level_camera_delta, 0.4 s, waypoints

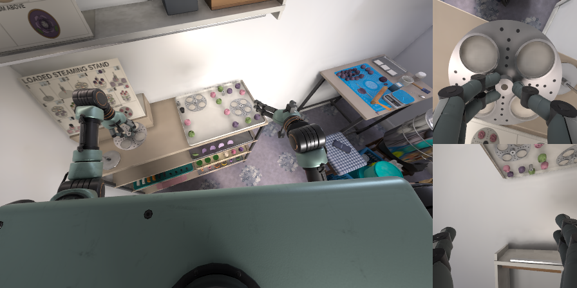R 238 458 403, -6 42 90, -100 0 -7, 126, tips 0 -75 146, 12 74 147, -12 74 147. L -429 614 354, 0 100 0, -78 0 -62, 13, tips 0 17 144, 12 -13 146, -12 -13 145. Base. Camera 1658, 0 90 43, 100 0 0

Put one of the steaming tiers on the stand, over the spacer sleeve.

R501500500500500500500 L501499500500500500487t500480491i500520491m500512495 B478529571
